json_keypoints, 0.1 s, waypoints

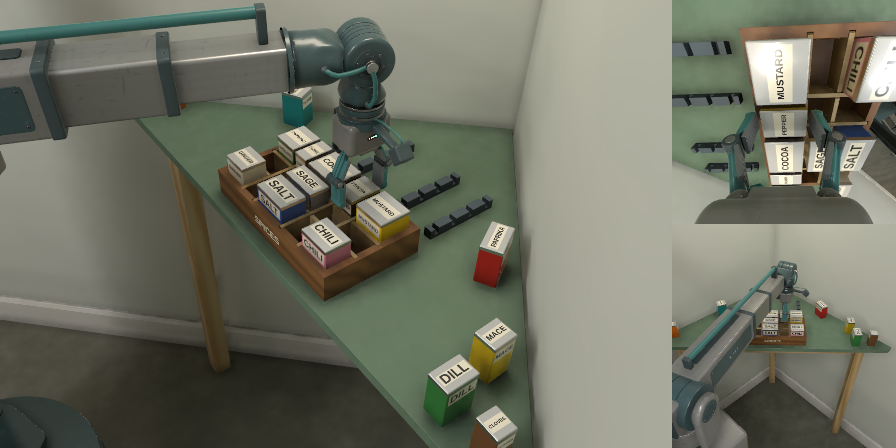R 705 247 80, 0 0 -100, -72 -70 0, 66. Camera 782 -543 711, -11 74 -66, 99 14 0
{"arm": {"points": [705.4, 247.1, 200.0, 736.4, 277.1, 80.1, 674.5, 217.0, 80.0]}}

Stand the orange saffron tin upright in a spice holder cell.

{"arm": {"points": [703.4, 246.8, 224.0, 734.4, 276.8, 104.1, 672.6, 216.8, 104.0]}}
